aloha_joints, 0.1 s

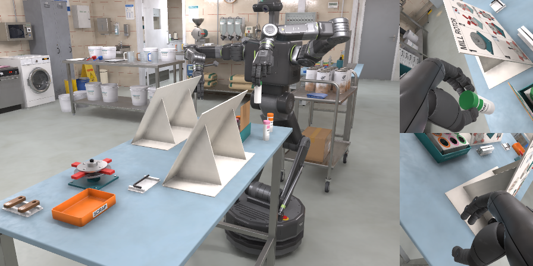R joints 83 80 -87 134 -106 52 -161, 359 -233 992, 0 0 -100, 78 63 0, 45, tips 15 17 124, 24 78 125, 6 77 125, -10 40 66, -22 39 60. L joints 125 45 -115 101 78 -74 74, 536 240 1137, 0 0 -100, -95 -32 0, 23, tips 15 -27 124, 24 -65 125, 6 -65 125, -10 -43 56, -22 -42 51. Torso joints 331. Base. Camera 1825 1023 1380, -72 -62 -30, -65 76 -1
[2.184, 0.782, -2.003, 1.755, 1.357, -1.296, 1.299, 0.24, 0.015, -0.027, 0.124, 0.024, -0.065, 0.125, 0.006, -0.065, 0.125, -0.010, -0.043, 0.056, -0.022, -0.042, 0.051, 1.455, 1.395, -1.527, 2.332, -1.847, 0.901, -2.805, 0.47, 0.015, 0.017, 0.124, 0.024, 0.078, 0.125, 0.006, 0.077, 0.125, -0.010, 0.040, 0.066, -0.022, 0.039, 0.060, 0.331, 0.000, 0.000, 0.000]

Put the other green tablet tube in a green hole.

[2.157, 0.657, -1.970, 1.671, 1.380, -1.314, 1.337, 0.09, 0.017, -0.046, 0.118, 0.022, -0.054, 0.122, 0.006, -0.055, 0.121, -0.010, -0.042, 0.056, -0.021, -0.041, 0.051, 1.457, 1.395, -1.526, 2.333, -1.845, 0.903, -2.806, 0.48, 0.015, 0.017, 0.124, 0.024, 0.078, 0.125, 0.006, 0.078, 0.125, -0.010, 0.040, 0.066, -0.021, 0.039, 0.060, 0.331, 0.000, 0.000, 0.000]
